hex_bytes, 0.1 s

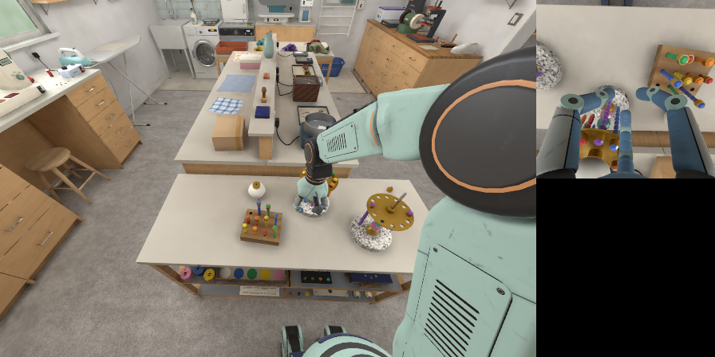R 137 556 364, 0 100 1, -86 0 51, 35, tips 0 -26 147, 22 13 147, -22 13 146. Base. Camera 742, 0 75 66, 100 0 0

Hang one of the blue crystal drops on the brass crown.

87C8F385B8147F375BC09800800800800800800800800800800800800
